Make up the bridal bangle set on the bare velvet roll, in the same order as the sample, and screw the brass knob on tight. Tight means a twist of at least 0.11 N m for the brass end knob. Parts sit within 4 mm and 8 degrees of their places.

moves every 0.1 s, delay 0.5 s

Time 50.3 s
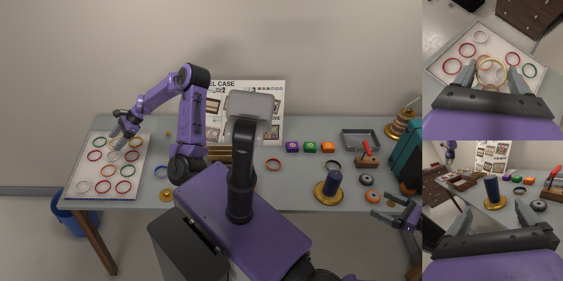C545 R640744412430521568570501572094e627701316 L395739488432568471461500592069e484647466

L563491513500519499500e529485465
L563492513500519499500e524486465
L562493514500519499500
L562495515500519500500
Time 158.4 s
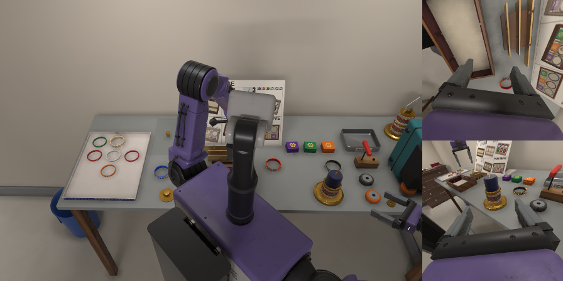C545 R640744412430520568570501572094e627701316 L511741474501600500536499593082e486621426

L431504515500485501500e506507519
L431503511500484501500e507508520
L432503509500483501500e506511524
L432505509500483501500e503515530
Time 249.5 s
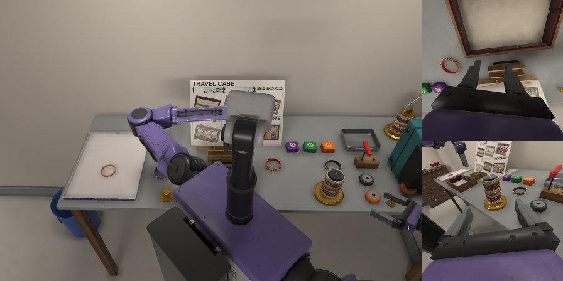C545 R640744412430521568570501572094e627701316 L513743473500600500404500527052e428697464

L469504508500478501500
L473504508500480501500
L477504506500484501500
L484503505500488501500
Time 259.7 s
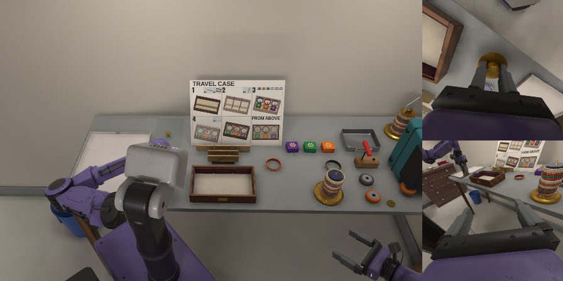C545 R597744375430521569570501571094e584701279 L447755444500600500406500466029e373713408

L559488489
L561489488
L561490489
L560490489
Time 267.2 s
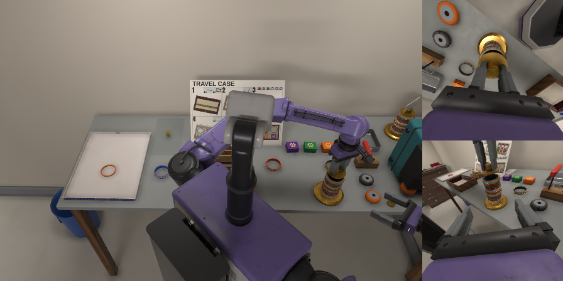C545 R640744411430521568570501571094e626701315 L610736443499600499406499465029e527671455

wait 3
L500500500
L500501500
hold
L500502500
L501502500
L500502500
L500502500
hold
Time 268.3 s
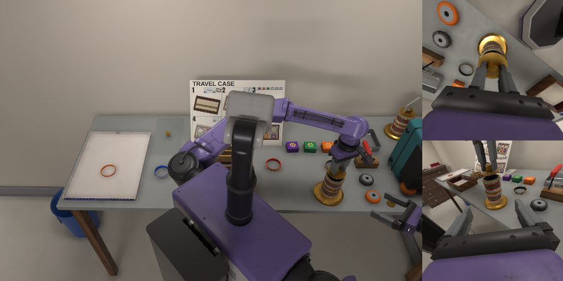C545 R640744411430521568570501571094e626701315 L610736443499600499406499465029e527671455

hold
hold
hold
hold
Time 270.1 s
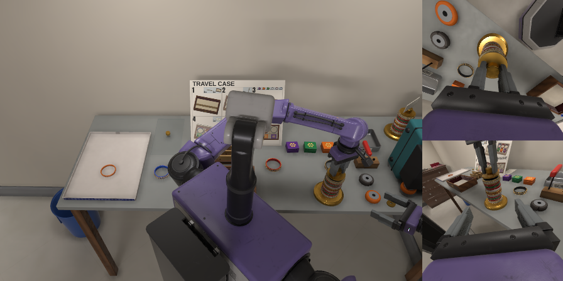C545 R640744411430521568570501571094e626701315 L610738443499600499406499465029e528672455

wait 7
L500502501501509500500
L500502501501519500500e499507503
L500502500500534500500
L500502500500545500500
L500502500500553500500e500515505
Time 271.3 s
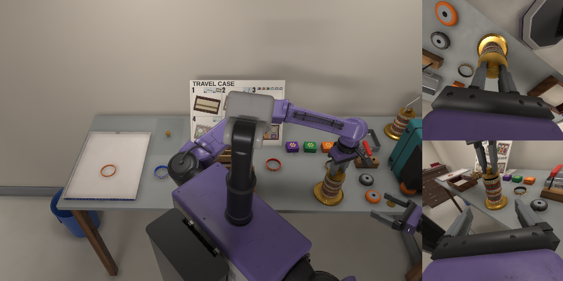C545 R639744411430521568570501571094e626701315 L610738443499600499406499466029e528672455

L500502500500555500500
L500502500500556500500
L500502500500556500500e500516504
L500502500500556500500
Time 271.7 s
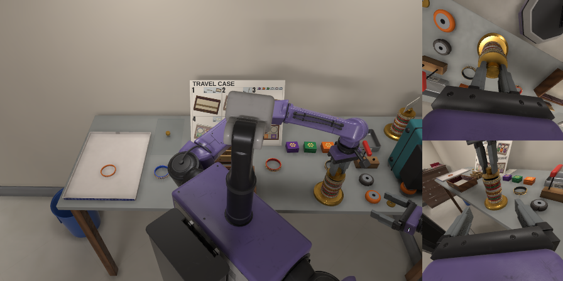C545 R639744411430521568570501571094e626701315 L610738443499600500400499490028e527675456

L500502500500556500500
L500502500500556500500e502516502
L500501501500556501500
L500501501500556501500
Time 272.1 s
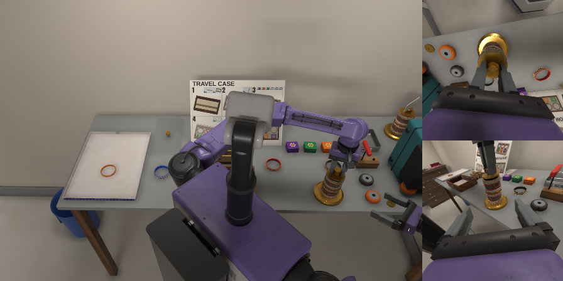C545 R640744411430521568570501571094e626701315 L611738443500600500411500545028e527678457

L500501501500556500500e501516501
L500501501500556500500
L500501501500554500500
L500501501500546500500e500513500
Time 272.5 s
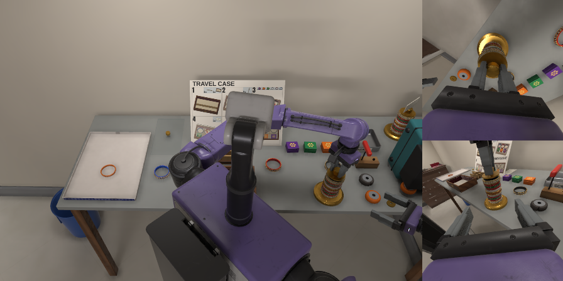C545 R640744411430521569570501571094e626701315 L611738442500600501464499593028e528684458

L500501502500536500500
L500501502500522500500
L500501502500511500500
hold
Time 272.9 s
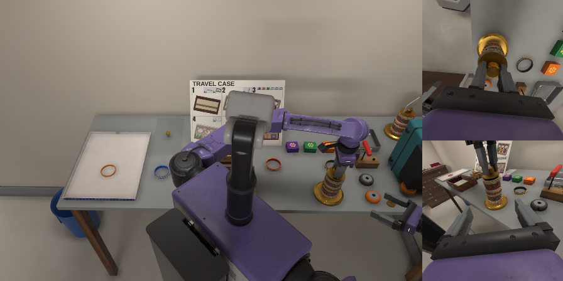C545 R640744411430520568570501571094e626701315 L611739442500600501528499596028e528688458

hold
hold
hold
hold
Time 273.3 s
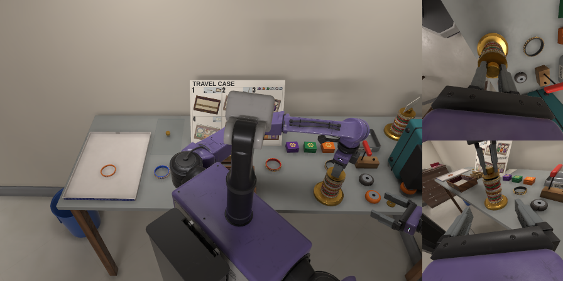C545 R639744411430520569570501571094e626701315 L610739441500600500562500579028e528691458

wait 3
L500502502500509500500
L500502502500520500500
L500502502500535500500e501509499
L500502502500546500500
L500502502500553500500e501515498
L500502502500555500500
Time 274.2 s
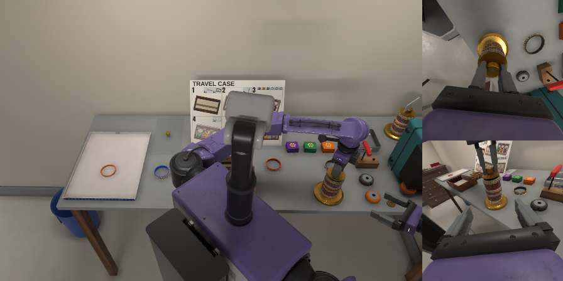C545 R639744411430520569570501571094e626701315 L610739441500600500565500576028e528691458

L500501502500556500500
L500501502500556500500e501513497
L500501502500556500500
L500501502500556499500
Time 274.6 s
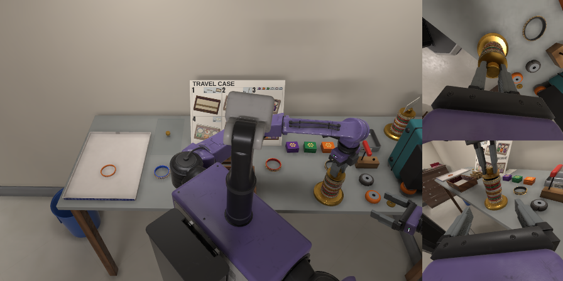C545 R639744411430521569570501571094e626701315 L610739441500600500593500537028e528694458

L501501502500557499500e501515496
L501501502500557499500
L501501502500557500500
L501501502500556500500e501511495
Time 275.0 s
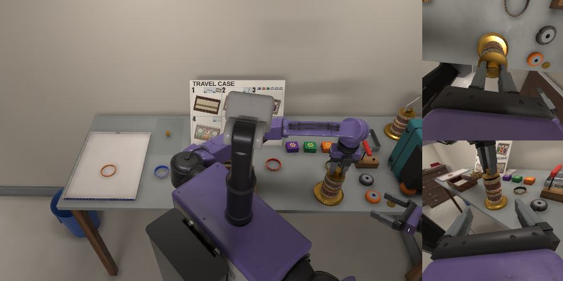C545 R639744411430520569570501571094e626701315 L610739442500600499596500472028e529698457

L501501502500556500500
L501501501500556499500
L500501501500557499500
L500501501500557499500e499502501
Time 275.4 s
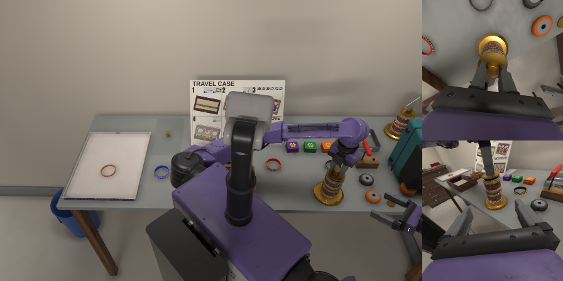C545 R639744411430521568570501571094e626701315 L609739442500600499565499424028e529701456

L500501501500557500500
L500501501500555500500
L500501501500547500500
L500501500500536500500
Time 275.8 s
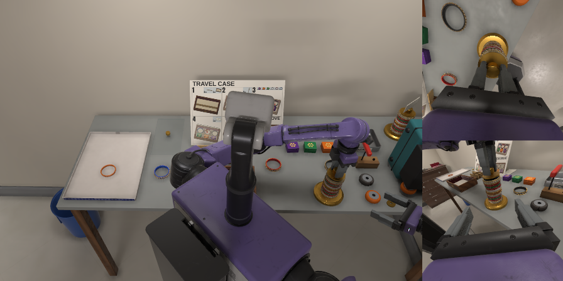C545 R639744411430521568570501571094e626701315 L609739442500600499496499400028e530705454

L500501500500522500500
hold
hold
hold
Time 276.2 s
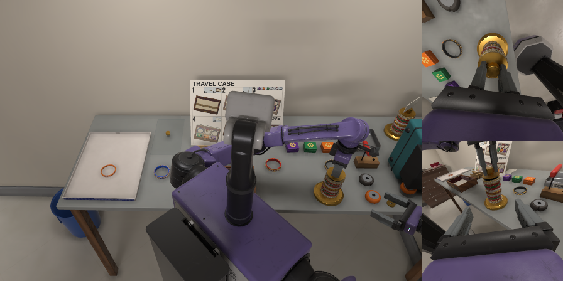C545 R639744411430521568570501571094e626701315 L610739443499600499437499422028e530705454

hold
hold
hold
hold
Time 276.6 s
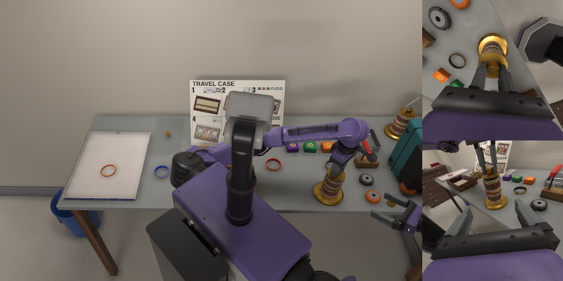C545 R639744411430521568570501571094e626701315 L610739443499600500423499436028e530706454

hold
hold
L500502500500500500513
hold
hold
L500499500
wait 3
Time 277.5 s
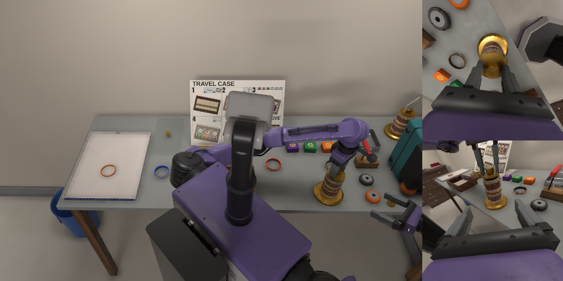C545 R640744411430521568570501571094e626701315 L610739443499600500423499436041e530706454

L500500500500489500500e500500500
L500500500500476500500
L500499500500459500500e499494503
L500499500500447500500
L500500500500439500500e498489505
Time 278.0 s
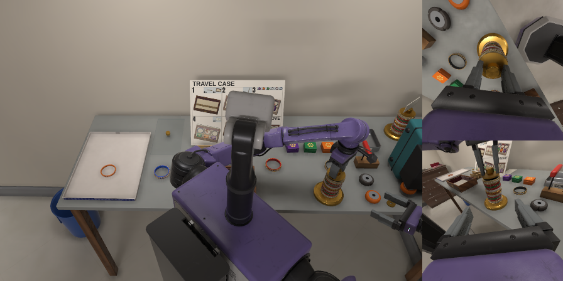C545 R640744411430521568570501571094e626701315 L610739443499600500423499436041e530706454

L500500500500437500500
L500500500500436500500e498488505
L500500500500435500500
L500500500500435500500e499487504
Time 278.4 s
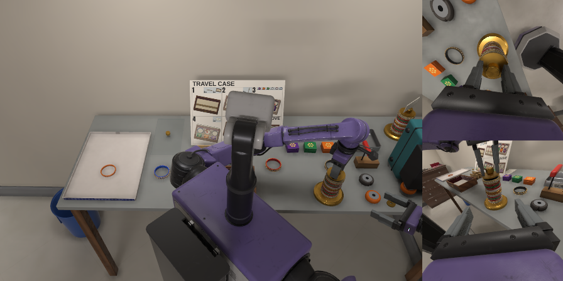C545 R640744411430521568570501571094e626701315 L610739443499600500440499420041e530705454

L500500500500435500500
L500499500500435500500e499486503
L499500500500435500500
L499499500500435500500e498487503
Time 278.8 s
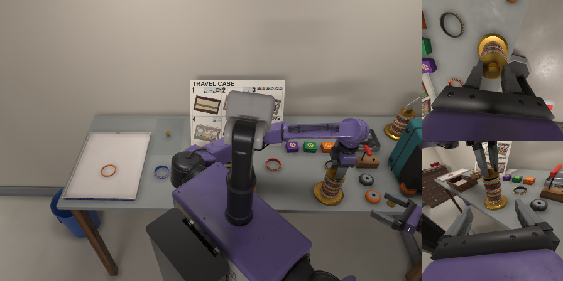C545 R639744411430521568570501571094e626701315 L610739442500600499517499402041e529700456

L500499500500435500500
L500500500500435500500e499488501
L500500500500435500500
L499500500500435500500e499488501
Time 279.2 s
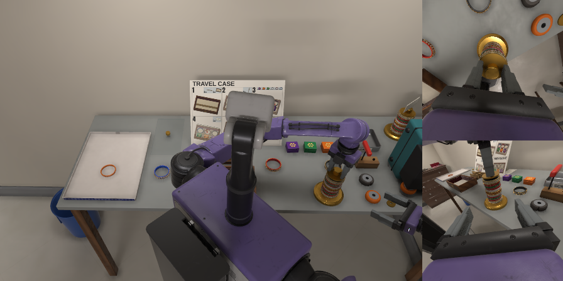C545 R640744411430521568570501571094e626701315 L610739442500600499575499434041e529696457

L499499500500436500500
L499499500500436500500
L500499500500435500500e501485498
L500499500500435500500
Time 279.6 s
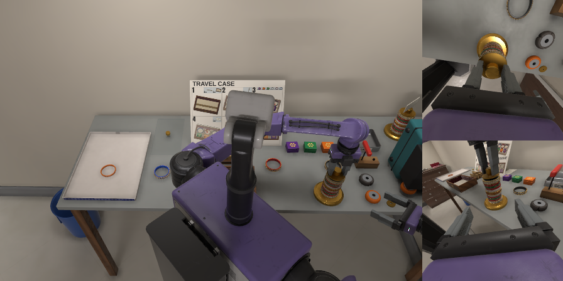C545 R639744411430521568570501571094e626701315 L610739442501600500599499515041e528690458

L500499500499435500500
L499500500499435500500e499485498
L499499500500435500500
L499500500500435500500e500487497
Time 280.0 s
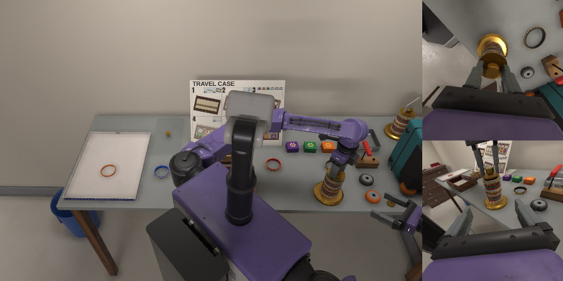C545 R640744411430521568570501571094e626701315 L610739442501600501561499579041e528684458

L500499500500435500500
L500500500500435500500e500486495
L500500501500435500500
L500500501500435500500e501485493
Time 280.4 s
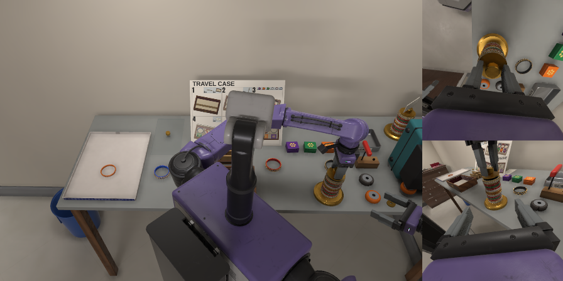C545 R640744411430521568570501571094e626701315 L610739442500600501489499599041e527679457

L500500500500437500500
L500500500500446500500
L500499500500458500500e500491495
L500499500500475499500
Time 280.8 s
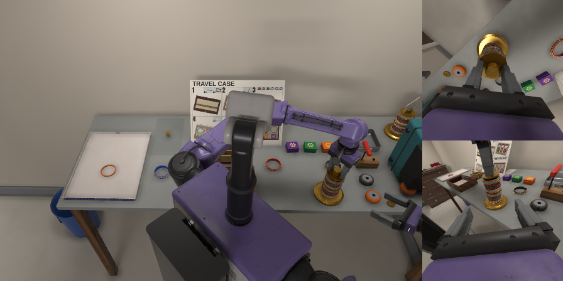C545 R640744411430521568570501571094e626701315 L610739442499600501423499564041e528674455

L500500501500488500500
hold
hold
hold
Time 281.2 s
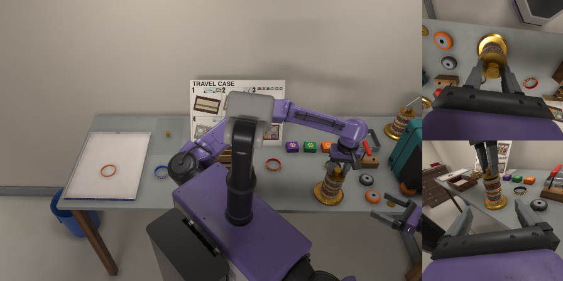C545 R640744411430521568570501571094e626701315 L610739443499600500400499499041e528669453

L499500500500500500497
hold
L500500500500500500497
hold
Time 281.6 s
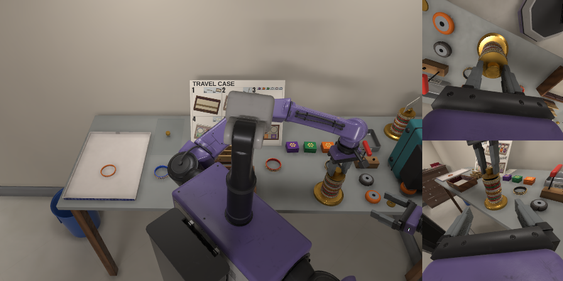C545 R640744411430521568570501571094e626701315 L610739443499600500402499483041e528669453

L500500499500500500497
hold
L499499500500500499497
hold
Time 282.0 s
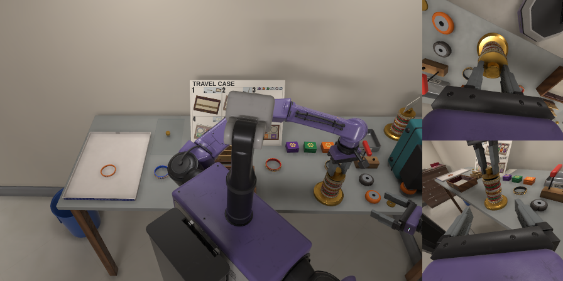C545 R640744411430521568570501571094e626701315 L610739443499600500402499483037e528669453

L500500500500500500497
L500500500
L500500500500500500497
hold
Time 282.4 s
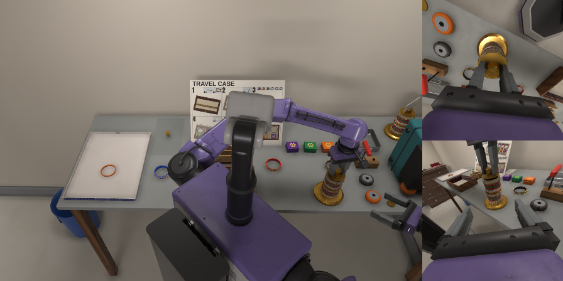C545 R640744411430521568570501571094e626701315 L610739443499600500402499483031e528669453

hold
hold
L500500500500510500500
L500500500500522500500
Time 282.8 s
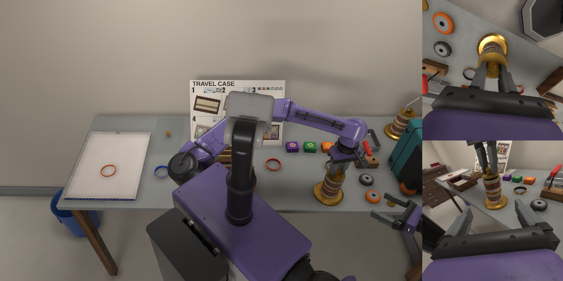C545 R640744411430521568570501571094e626701315 L610739443499600500402499483028e528669453

L500500500500538500500e499510506
L500500500500549500500
L500500500500557500500e499516508
L500500500500560500500
L499500500500561500500e499516507
L499500500500561500500
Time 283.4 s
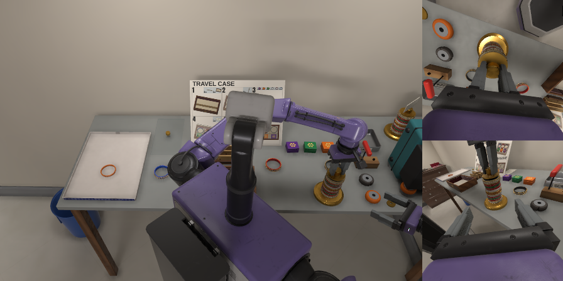C545 R640744411430521568570501571094e626701315 L610739443499600500400499504028e528670453

L499500500500561500500e501516505
L499500500500560500500
L499500500500560500500e500516504
L499500500500560500500
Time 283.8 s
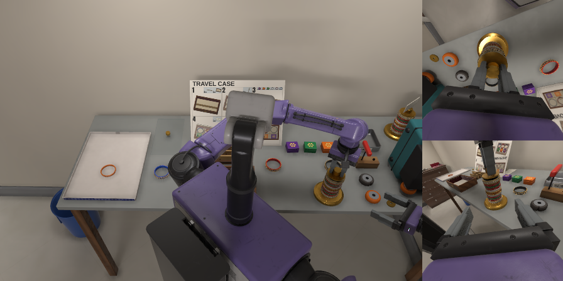C545 R640744411430520568570501571094e626701315 L611739442500600501425499566028e528675456

L499499500500561500500e501518503
L499499500500561500500
L499499500500561500500
L499499500500561500500e500514501
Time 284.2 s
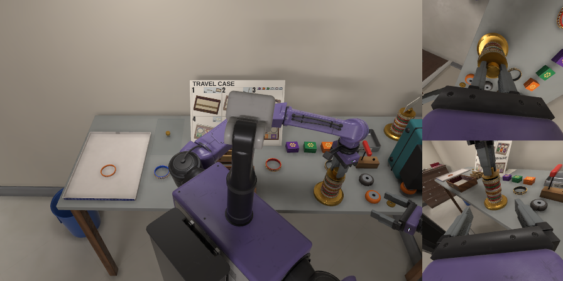C545 R640744411430520569570501571094e626701315 L611739442500600501487499599028e527680457

L500500501500561500500
L500500501500561500500e503517499
L500500502500561500500
L500500502500560500500
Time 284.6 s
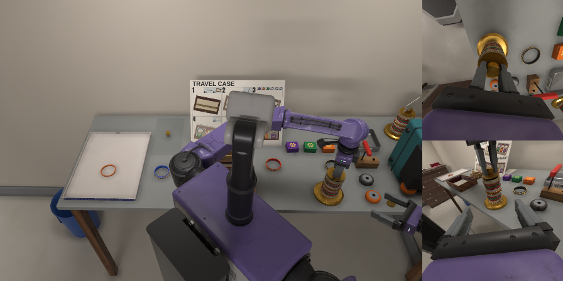C545 R640744411430520569570501571094e626701315 L610739441501600500556499583028e528685458

L500500502501560500500e500512499
L500500502501560500500
L500500502500561500500e500515498
L500500502500561500500
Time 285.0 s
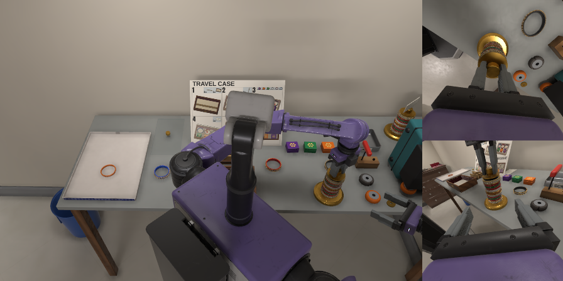C545 R639744411430521568570501571094e626701315 L610739441501600500594499534028e528689458

L500500502500561500500e500516497
L501500501500561499500
L501500501500561499500e502515496
L501500501500561499500
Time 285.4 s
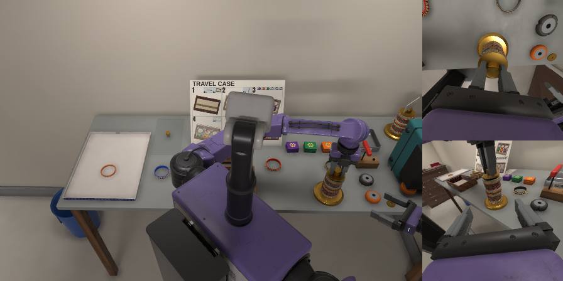C545 R639744411430521568570501571094e626701315 L609739442500600500593500464028e528693458

L501499501500561499500e502515495
L501499501500561500500
L501499501500560500500
L501499502500559500500e502513493
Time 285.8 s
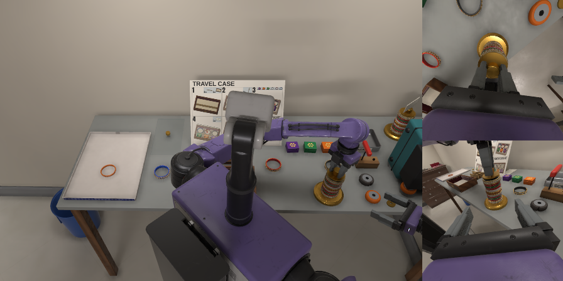C545 R639744411430521568570501571094e626701315 L609739442500600499538499407028e529699457

L501499502500551499500
L501499501500540499500
L501500501500524499500
L501499501500511500500
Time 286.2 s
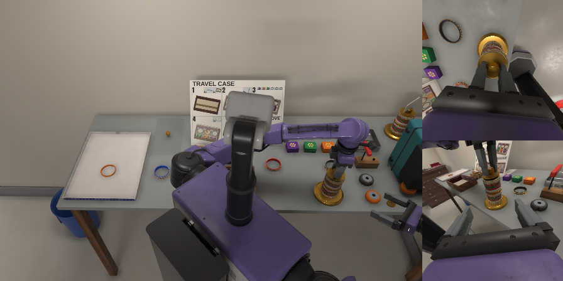C545 R639744411430521568570501571094e626701315 L609739443499600499476499403028e529703455

hold
hold
hold
hold
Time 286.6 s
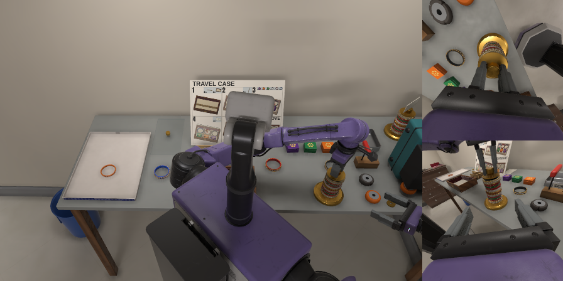C545 R639744411430521568570501571094e626701315 L610739443499600500427499432028e530706454

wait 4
L501499501500499500513
hold
L500500500
hold
hold
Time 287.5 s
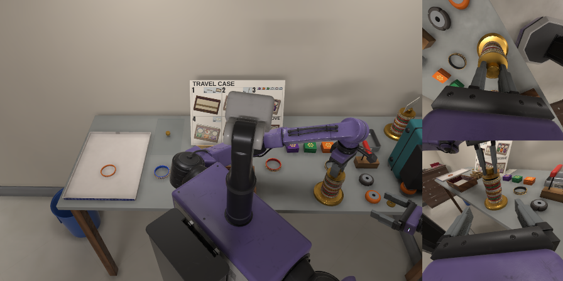C545 R639744411430521568570501571094e626701315 L610739443499600500423499436028e530707453

hold
hold
L500500500500490500500
L500500500500477500500
L500499499500460500500e498492504
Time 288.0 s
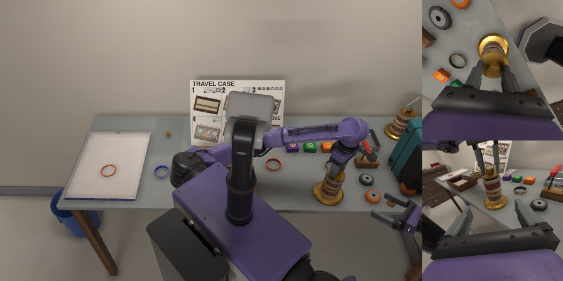C545 R640744411430521568570501571094e626701315 L610739443499600500424499436041e530706453

L500500499500447500500
L500500499500439500500e498489505
L500500500500436500500
L500500500500436500500e499489504
L500499500500435500500
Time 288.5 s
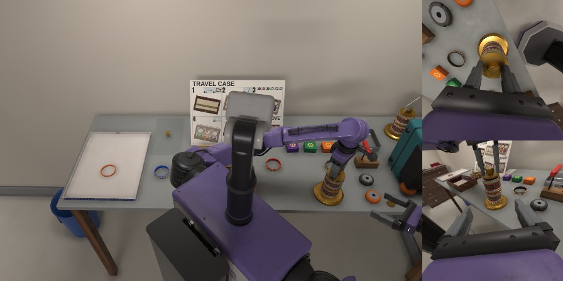C545 R640744411430521568570501571094e626701315 L610739443499600500435499424041e530705454

L500499500500435500500e497489504
L499500500500435500500
L499500500500436500500e498487504
L500500500500435500500
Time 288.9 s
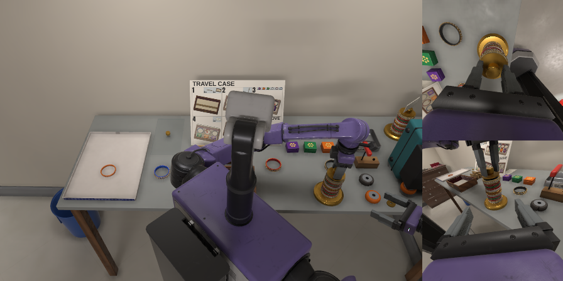C545 R640744411430521568570501571094e626701315 L610739443500600499499499400041e529700456

L500499500500435500500e499487502
L500499500500435500500
L499500499500435500500e500488501
L500500500500435500500
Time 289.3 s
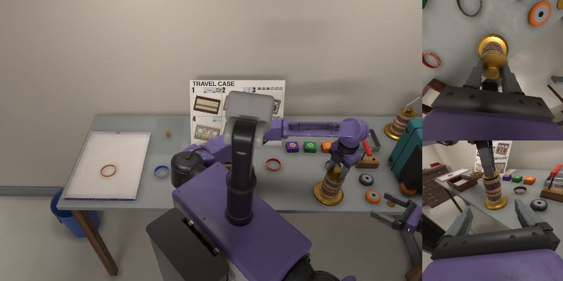C545 R639744411430521568570501571094e626701315 L610739442500600499562499421041e529697457

L500500500500435500500e500488500
L500499500500435500500
L500500500500435500500
L500500500500435500500e499485499
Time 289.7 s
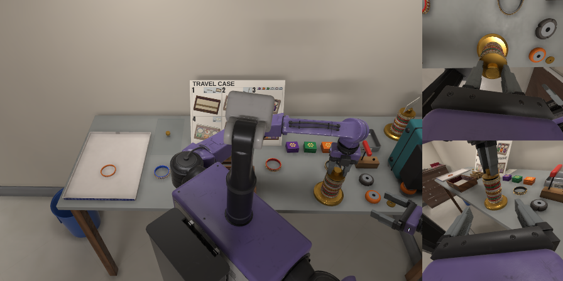C545 R640744411430521568570501571094e626701315 L610739442501600500599499486041e528692458

L500500500500436500500
L500499500500436500500e499487498
L500500500499435500500
L500499500499435500500
